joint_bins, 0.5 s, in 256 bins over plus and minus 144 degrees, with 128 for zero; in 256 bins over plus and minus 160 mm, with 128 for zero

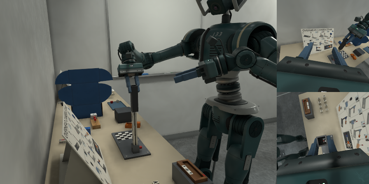R joints 71 20 -62 83 84 -83 148, 517 11 316, 2 49 -87, 100 -2 0, 27. L joints -14 55 27 133 -102 47 -8, 442 286 404, 81 -50 -30, -53 -85 0, 65. Torso joints 505. Base. Camera 809 958 526, -31 -93 -22, -95 32 -3

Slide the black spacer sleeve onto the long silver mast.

127 128 128 127 127 129 127 37 128 128 128 128 128 128 128 151 128 128 128 128
